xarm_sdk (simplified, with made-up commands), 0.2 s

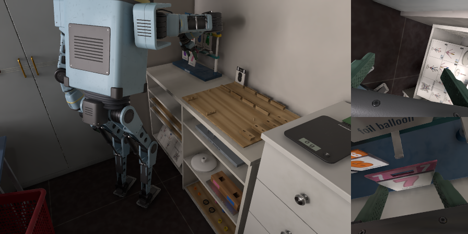R 561 -197 908, 38 -21 -90, -50 -87 -1, 74. L 132 298 441, 55 -22 -80, 66 -48 58, 110. Base. Camera -882 -819 1435, 74 39 -55, 45 -89 -3
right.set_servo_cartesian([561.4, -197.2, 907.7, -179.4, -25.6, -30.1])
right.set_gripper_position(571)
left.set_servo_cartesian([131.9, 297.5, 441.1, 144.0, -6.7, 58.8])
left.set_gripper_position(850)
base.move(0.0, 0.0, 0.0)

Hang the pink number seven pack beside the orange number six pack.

right.set_servo_cartesian([567.5, -201.0, 902.1, -179.3, -25.6, -30.1])
right.set_gripper_position(497)
left.set_servo_cartesian([131.6, 297.8, 441.0, 144.0, -6.7, 58.8])
base.move(0.0, -0.1, 0.0)
